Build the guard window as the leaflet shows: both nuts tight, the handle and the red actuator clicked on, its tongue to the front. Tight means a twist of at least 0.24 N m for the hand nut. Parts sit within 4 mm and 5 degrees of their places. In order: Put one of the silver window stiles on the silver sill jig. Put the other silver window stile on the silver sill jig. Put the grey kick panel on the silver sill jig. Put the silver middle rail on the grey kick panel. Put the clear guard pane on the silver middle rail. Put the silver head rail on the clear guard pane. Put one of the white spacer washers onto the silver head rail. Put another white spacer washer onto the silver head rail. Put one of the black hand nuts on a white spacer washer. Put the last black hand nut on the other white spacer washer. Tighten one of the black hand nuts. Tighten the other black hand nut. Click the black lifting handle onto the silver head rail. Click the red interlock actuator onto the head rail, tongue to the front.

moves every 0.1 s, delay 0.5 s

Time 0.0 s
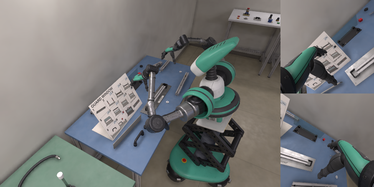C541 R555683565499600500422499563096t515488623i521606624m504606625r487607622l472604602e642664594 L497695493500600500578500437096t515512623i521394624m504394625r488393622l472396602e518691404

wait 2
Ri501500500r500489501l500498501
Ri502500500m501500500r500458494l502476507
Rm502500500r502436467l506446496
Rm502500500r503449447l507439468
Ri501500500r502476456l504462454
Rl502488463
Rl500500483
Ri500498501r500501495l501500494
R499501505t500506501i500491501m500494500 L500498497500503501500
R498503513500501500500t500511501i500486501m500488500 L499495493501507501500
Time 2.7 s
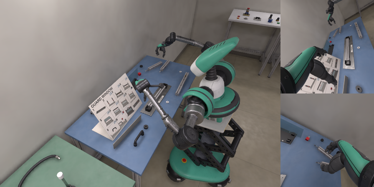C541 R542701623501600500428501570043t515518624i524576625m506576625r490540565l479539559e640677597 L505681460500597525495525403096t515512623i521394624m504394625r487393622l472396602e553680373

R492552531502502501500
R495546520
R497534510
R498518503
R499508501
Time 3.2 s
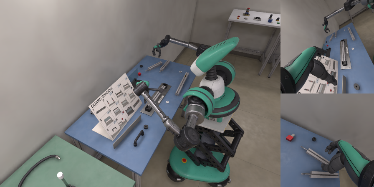C541 R537720650501600499432501573043t515518624i524576625m506576625r490540566l478539560e628684595 L506681457503597526489526404096t515512623i521394624m504394625r487393622l472396602e553680373

hold
hold
hold
R499504499
R499509499499500500500
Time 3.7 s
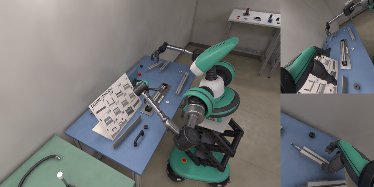C541 R535737657501600501433500574044t515517624i524577625m506576625r490540566l478539560e623691594 L506680458503597526489526404096t515512623i521394624m504394625r487393622l472396602e553680373

R498518499
R498523500
R499525499500500501500
R500520500
R501514500
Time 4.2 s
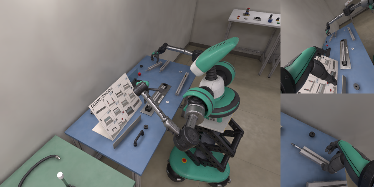C541 R535739657501600501433500574044t515517624i524577625m506576625r490540566l478539560e623691594 L506681457503597526489526404096t515512623i521394624m504394625r487393622l472396602e553680373

R500507500e498500499
R500503500
R500500500
hold
hold
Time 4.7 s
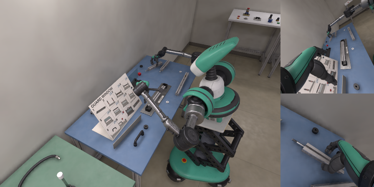C541 R534750657500600500433500574044t515517624i524577625m506576625r490540566l478539560e622696593 L506681458503597526489526404096t515512623i521394624m504394625r487393622l472396602e553680373

Rt500502500i500498500m500498500
Rt500505500i500495500m500496500
hold
Ri500495500m500496500
Rt500503500i500495500m500496500
Rm500496500
Rt500503500i500495500m500496500
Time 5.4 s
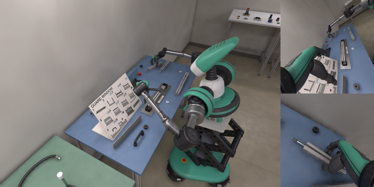C541 R534751657500600500433500574042t515518624i524576625m506575625r490540566l478539560e621696593 L506681458503597526489526404096t515512623i521394624m504394625r487393622l472396602e553680373

Rt500503500i500495500m500496500
Rt500503500i500495500m500496500
Rt500499500i500501500m500496500
Rt500504499i500498499m500499499
Rt501511498i499495499m500497499r500500497l501501498
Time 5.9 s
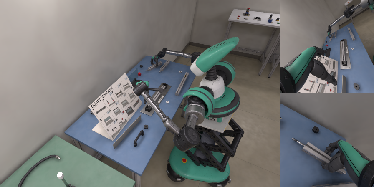C541 R534751657500600500433500574030t515523624i524568625m506569625r490540566l478539560e622696593 L506681458503597526489526404096t515512623i521394624m504394625r487393622l472396602e553680373

Rt501518496i499491498m500495498l501500497
Rm500494498r500500497l501500497
Rt501517495i499490497m500492497r500500497l501500497
R500497500r500500497
R500492500r500500497l500500498
R501479500r500500497l500500498
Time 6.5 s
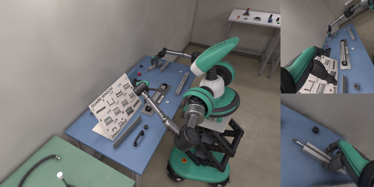C541 R534751657500600500433500574026t515525624i524566626m506566625r490540564l479539558e622696593 L506681457503597526489526404096t515512623i521394624m504394625r487393622l472396602e553680373

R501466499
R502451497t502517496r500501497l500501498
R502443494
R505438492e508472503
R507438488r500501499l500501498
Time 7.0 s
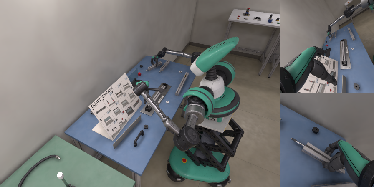C541 R534748657500600500433500574025t515526624i524565625m506566625r490540560l479539554e622694593 L506681458503597526489526404096t515512623i521394624m504394625r487393622l472396602e553680373

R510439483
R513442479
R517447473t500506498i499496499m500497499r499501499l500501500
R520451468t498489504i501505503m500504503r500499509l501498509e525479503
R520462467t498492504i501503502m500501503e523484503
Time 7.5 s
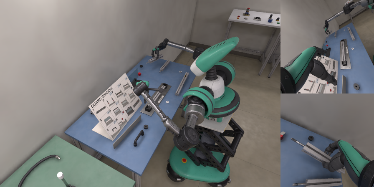C541 R536720654499600500433499574025t515525624i524565625m506566625r490541557l478541552e626683595 L506681458503597526489526404096t515512623i521394624m504394625r487393622l472396602e553680373

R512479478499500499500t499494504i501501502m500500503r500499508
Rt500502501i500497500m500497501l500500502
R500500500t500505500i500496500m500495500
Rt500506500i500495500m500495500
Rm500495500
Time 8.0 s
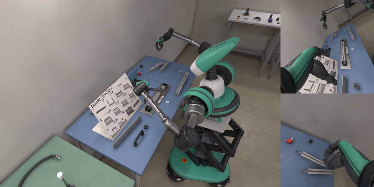C541 R544694640499600501433498574010t515535623i523559625m506561624r490540563l479539558e638673596 L506680457503597526489526404096t515512623i521394624m504394625r487393622l472396602e553680373

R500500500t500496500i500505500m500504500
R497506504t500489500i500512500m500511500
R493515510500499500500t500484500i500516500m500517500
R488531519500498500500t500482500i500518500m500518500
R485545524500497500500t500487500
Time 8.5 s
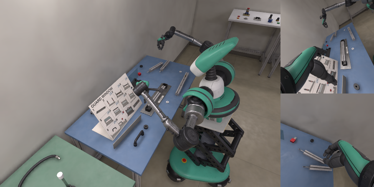C541 R546693638500600500433500574000t515539624i524554625m506554626r490540566l479539560e639673596 L506680458503597526489526404096t515512623i521394624m504394625r487393622l472396602e552681373

R485557524501497500500t500492500
R487562521501498501500
R491563515501498501500e492523501
R494560509e495520500
R497546504
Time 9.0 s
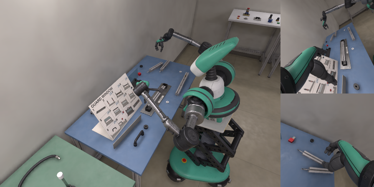C541 R541704645500600500431500572039t515520624i524574625m506575625r490540566l479539560e634677596 L506681457503597526489526404096t515512623i521394624m504394625r487393622l472396602e552681373

R499530502
R500515501
hold
hold
hold
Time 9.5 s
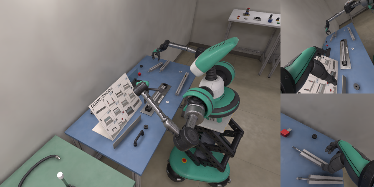C541 R537733652500600500429500570045t515517624i524577625m506577625r490540566l479539560e630688596 L506680458503597526489526404096t515512623i521394624m504394625r487393622l472396602e553680373

hold
R501504500
R501510500
R501519500
R500525500
R500525500
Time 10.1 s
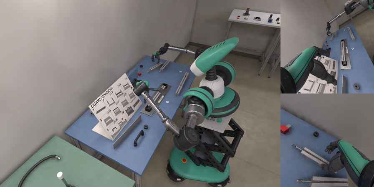C541 R537737652500600501429499570045t515517624i524577625m506577625r490540566l479539560e630690596 L506681457503597526489526404096t515512623i521394624m504394625r487393622l472396602e553680373

R500521500
R501514501
R501509500
R500503500
hold
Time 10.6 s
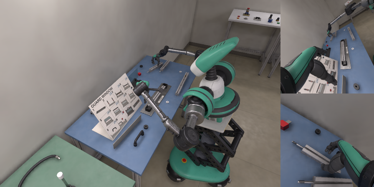C541 R537746652500600501429499570045t515517624i524577625m506577625r490540566l479539560e630694596 L506681458503597526489526404096t515512623i521394624m504394625r487393622l472396602e553680373

hold
hold
Rt500506500i500495500m500495500
hold
Rt500506500m500495500
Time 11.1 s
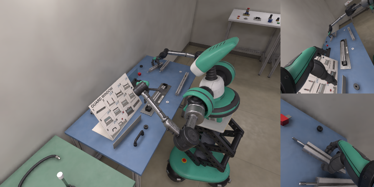C541 R537751652500600501429499571045t515517624i524577625m506577625r490540566l479539560e630696596 L506681457503597526489526404096t515512623i521394624m504394625r487393622l472396602e553680373

Rt500505500i500496500m500495500
Rt500504500i500496500m500495500
Rt500504500i500496500m500495500
Rt500505500i500496500m500495500
Rt500500499i500496500m500500499
Rt500506498i500498499m500497498
Rt501513496i499496498m500494497r500500497l500500497
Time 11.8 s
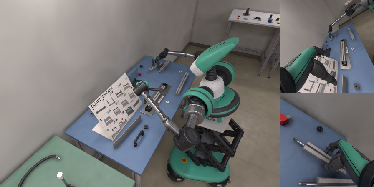C541 R537750652500600501429499571031t515524625i524570625m506570625r490540566l479539560e630696596 L506681458503597526489526404096t515512623i521394624m504394625r487393622l472396602e553680373

Rt502519495i499494498m500491497l501500497
Rr500500497
R500497500t501517496i499493499r500500497l501501497
R500494500499500500500t501516496
R496486499498499501500i499492498r500500497
R490476498497499503500r500500497l500500498
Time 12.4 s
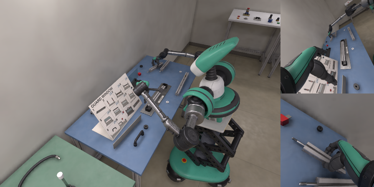C541 R537751652500600501429499571026t515526624i524567625m506567625r490540564l479539558e630696596 L506681458503597526489526404096t515512623i521394624m504394625r487393622l472396602e553680373

R480467495494498506500
R469464491489498511500r500501497l500500498
R462465482484497515500
R460469473480496519500
R467472464477495521500r500501499l500501499e491502497
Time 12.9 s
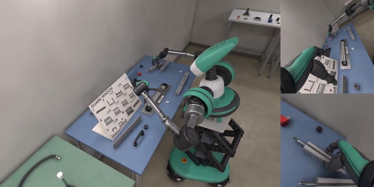C541 R536748652499600499429500570025t515527624i523567625m507567625r490540560l479540555e628694595 L506681458503597526489526404096t515512623i521394624m504394625r487393622l472396602e553680373

R477474456475494522500
R490474451474494521500
R502474447474495520500r499501499l500501499
R513475446475495518500
R522477446477495517500e551522510
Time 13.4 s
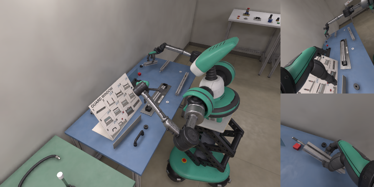C541 R518731642476593473425500566025t515527624i523567625m507567625r490541557l479540552e617693591 L506681458503597526489526404096t515512623i521394624m504394625r487393622l472396602e553680373

R529479446478495515500e553519506
R535482447478496514500e554518502
R540485449479496513500e554517498
R544489451481495512500e554514494
R546495452483495510500e554511490
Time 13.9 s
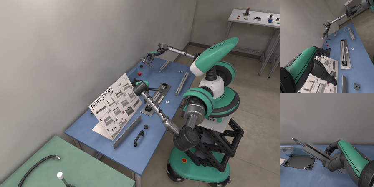C541 R516717616454561436419499558025t515527624i523567625m507567625r490542556l478542551e636703597 L506681458503597526489526404096t515512623i521394624m504394625r487393622l472396602e552681373

R548502453483496509500e553509486
R545511457485496508500e548509484
R540520464488497507500e540510483
R529524474491497505500e528512484
R519522483e516514487
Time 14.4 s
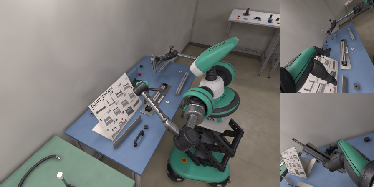C541 R534708590448525418415499553025t515527624i523567625m507567625r490542556l478542551e664710595 L506681458503597526489526404096t515512623i521394624m504394625r487393622l472396602e552681373

R510514490497498501500
hold
hold
hold
Rt503516495r500501500
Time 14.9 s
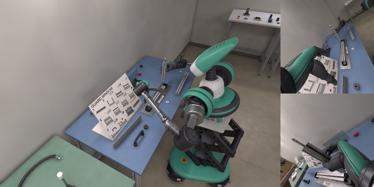C541 R553715573450502413413499550025t515527624i523567625m507567625r490542556l478542551e681715588 L506680457503597526489526404096t515512623i521394624m504394625r487393622l472396602e553680373

hold
R501502500
R501505501499500500500e500508496
R501507501e500512494
R501507501498501500500
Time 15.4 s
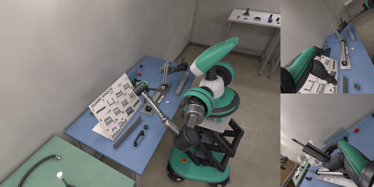C541 R554717571451500413413500549025t515527624i523567625m507567625r490542556l478542551e682717587 L506681458503597526489526404096t515512623i521394624m504394625r487393622l472396602e552681373

hold
hold
hold
hold
R501500500500500502500
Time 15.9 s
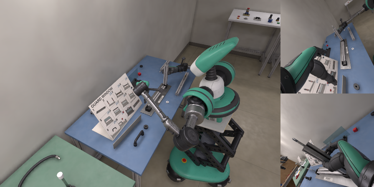C541 R555719571451500413413500549025t515527624i523567625m507567625r490543556l478542551e682720585 L506681458503597526489526404096t515512623i521394624m504394625r487393622l472396602e553680373

R501501500e499510495
R500503500501500502500e499511495
R500503500e499509496
R500504500e499508496
R500504499e499508495
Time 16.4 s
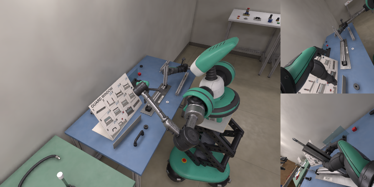C541 R555720572451498413413500549025t515527624i523567625m507567625r490543556l478542551e682721585 L506681458503597526489526404096t515512623i521394624m504394625r487393622l472396602e553680373

R500503499
hold
hold
hold
R500502500
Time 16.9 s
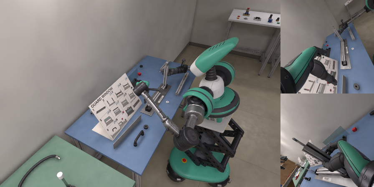C541 R555722572450498413413498550025t515527624i523567625m507567625r490543556l478542551e682725582 L506680458503597526489526404096t515512623i521394624m504394625r487393622l472396602e552681373

R500506500e499507496
R500511499e499511493
R500512499e499512492
R500511500e499511493
R500509500499500499500e499509494
R500505500
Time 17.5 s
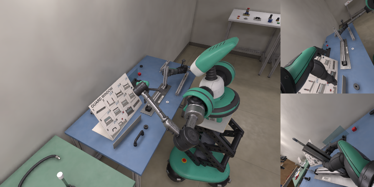C541 R555724572451498413413498549025t515527624i523567625m507567625r490543556l478542551e681727581 L506681458503597526489526404096t515512623i521394624m504394625r487393622l472396602e553681373

hold
hold
hold
Rt501512497i500494498m499494498
Rt500504499i500498499m500498499
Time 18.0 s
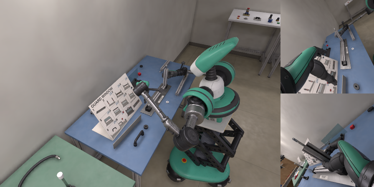C541 R555729572450498413413499550025t516527624i523567625m507567625r490543556l478542551e681732578 L506680458503597526489526404096t515512623i521394624m504394625r487393622l472396602e552681373

Rt500499500i500501500m500501500
Rt500499500i499501500m500501500
Rt500499500i499502500m500502500
Rt500498500i500503500m500502500
Rt500494500i500506500m500506500r500499501l500499501
Rt499491500i500508500m500509500r500500503
Rr500499504l501498505
Rr500497504l501499503
Rr500498506l501499506
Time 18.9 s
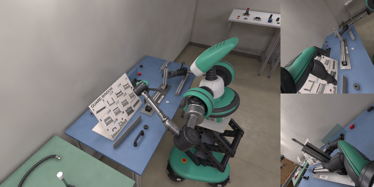C541 R555729572450498413413500550030t516524624i523570625m507570625r490543556l478542551e681732578 L506681457503597526489526404096t515512623i521394624m504394625r487393622l472396602e552681373

hold
Rr500500504l500499504
R502500504l500500502
R505499509501500500500e502503496
R508492515r500500501e503501498
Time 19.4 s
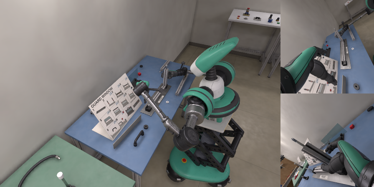C541 R555729572450498413413500550047t515516624i523578625m507578625r490540562l479540555e681732578 L506681457503597526489526404096t515512623i521394624m504394625r487393622l472396602e552681373

R509482519503500499500e505491505
R507468525507500496500
R505457530512500493500
R503459538518499490500
R503466547523499487500
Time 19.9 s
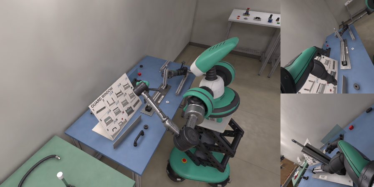C541 R556728575450498413413499550048t515515624i523578625m507578625r490540566l478539559e681732577 L506681458503597526489526404096t515512623i521394624m504394625r487393622l472396602e552681373

R502477554527500485500
R503485556528501484500
R502493556528500484500
R502498555529500484500
R501504554529500484500
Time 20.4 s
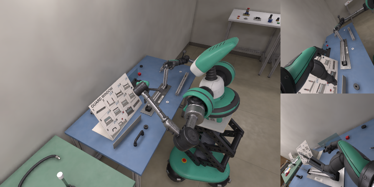C541 R559712592453526416413499549048t515515624i523578625m507578625r490540566l478539560e680715588 L506680457503597526489526404096t515512623i521394624m504394625r487393622l472396602e552681373

R501508554529500484500
R501513553529499484500
R501518552529499484500
R500525550528500484500
R500531547527500486500
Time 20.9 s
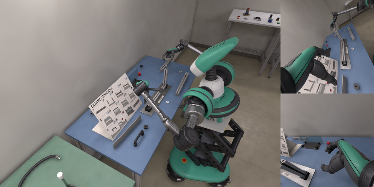C541 R561710621466573441413500549048t515515624i523578625m507578625r490540566l478539560e665707596 L506681458503597526489526404096t515512623i521394624m504394625r487393622l472396602e552681373

R500538539523499488500e490500500
R500542530518499491500
R499537518512499494500
R499527509507499497500
R499514502
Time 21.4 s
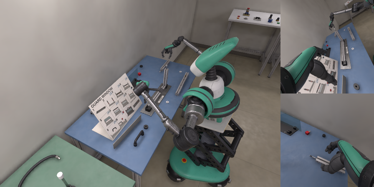C541 R562721649490598482413501549048t515515624i523578625m507578625r490540566l478539560e651703598 L506681457503597526489526404096t515512623i521394624m504394625r487393622l472396602e552681373

hold
hold
R500500500
hold
R500503500t500503500i500499500m500499500
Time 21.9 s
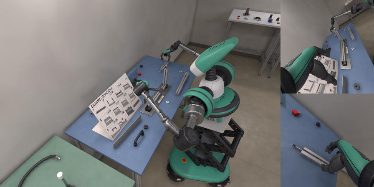C541 R563737659501600500412501548048t515515624i523578625m507578625r490540566l478539560e649705598 L506681458503597526489526404096t515512623i521394624m504394625r487393622l472396602e552681373

R499507499t501508499i500497500m500496499r500500498l500500499
R499515500t500503500i500499500m500499500r500500499l501500500
R499523500500501501500t500499500r500500501
R500526500m500501501r500500501
R500524500
R500518500
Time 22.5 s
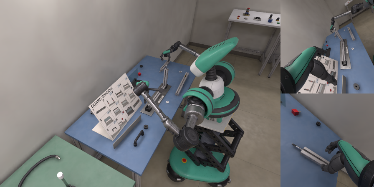C541 R563737659500600500412500548046t515517624i523577625m507578625r490540566l478539560e649706598 L506681458503597526489526404096t515512623i521394624m504394625r487393622l472396602e552681373

R500512500
R500506500
hold
hold
hold
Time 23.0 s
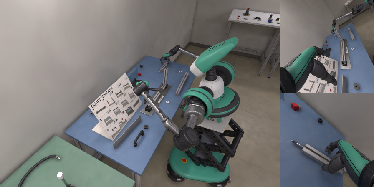C541 R562749659499600500413500549044t515517624i523576625m507577625r490540566l479539559e650710597 L506681458503597526489526404096t515512623i521394624m504394625r487393622l472396602e552681373

Rt500505501i500496501m500495500
hold
Rt500505500i500496500m500494500
Rt500505500i500494500m500494500
Rt500505500i500494500m500494500
Rt500504500i500495500m500494500
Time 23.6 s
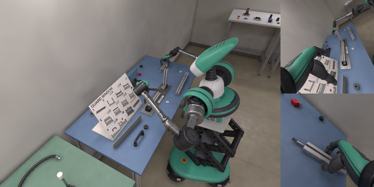C541 R562751659499600500413499549044t515517624i523576625m507577626r490540566l479539559e650710596 L506681457503597526489526404096t515512623i521394624m504394625r487393622l472396602e552681373

Rt500500499i500494500m500494500
Ri500496500m500499500
Rt500509498i500497499m499497498r500500499
Rt501517496i500496498m499495497r500500497l500500497
Rt502522495i499494498m499492497
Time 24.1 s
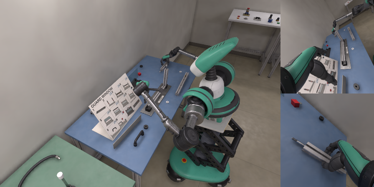C541 R562751659499600500413499549028t515524625i523568626m507568626r490540566l479539559e650710596 L506681457503597526489526404096t515512623i521394624m504394625r487393622l472396602e552681373

Rt502519495i499492498m500492497r500500497
R500497500r500500497l501500498
R500494500m500491497l501501498
R500484499r500500497l501501498
R500472498r500500497l500500498
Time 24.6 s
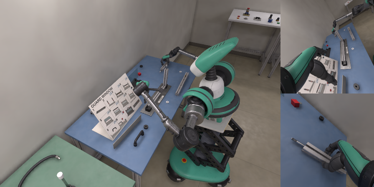C541 R562751659499600500413499549025t515526624i524566625m506566625r490540564l479539558e650710596 L506681458503597526489526404096t515512623i521394624m504394625r487393622l472396602e552681373

R501456497
R501444496i499491497r500501497l500500498
R502437493e498477504
R502435489e497475504
R503435483r500501499l500501499
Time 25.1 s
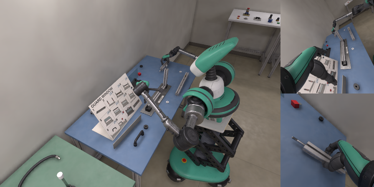C541 R562747659499600500413499549025t515526624i524566626m506566626r490540560l479540555e650709597 L506681458503597526489526404096t515512623i521394624m504394625r487393622l472396602e552681373

R503437477
R505441470
R506445464r499501499l500501499
R508452456
R509458450
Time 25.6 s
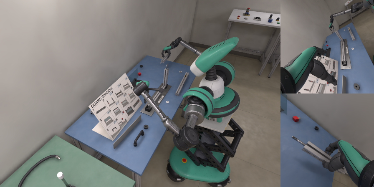C541 R563719655499600500413499549025t515526624i524566625m506566626r490541557l479540552e650698599 L506680458503597526489526404096t515512623i521394624m504394625r487393622l472396602e553680373

R510466444e512491500
R511473440e511492500
R511480437e509494500
R511485435e506496500
R511490437e504497500
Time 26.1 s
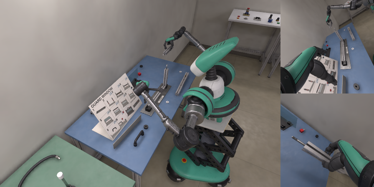C541 R566692637499600501413499549025t515526624i524566625m506566626r490542556l478542551e652692599 L506681458503597526489526404096t515512623i521394624m504394625r487393622l472396602e553680373

R511494441e501495499
R509496452
R506498466
R503501481
R500500492
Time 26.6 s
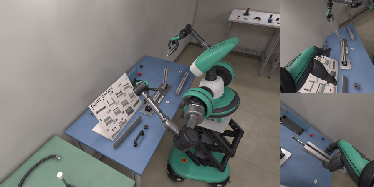C541 R572681607499600501413498549025t515526624i524566625m506566626r490542556l478542551e657689599 L506681458503597526489526404096t515512623i521394624m504394625r487393622l472396602e552681373

hold
hold
hold
hold
hold
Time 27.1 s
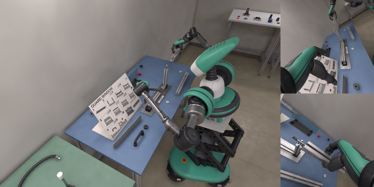C541 R575680589499600501413499549025t515526624i524566625m506566626r490542556l478542551e656688599 L506681457503597526489526404096t515512623i521394624m504394625r487393622l472396602e553680373

B496501498
B486506494
B471512487
B458517481
B449520478
B448522477
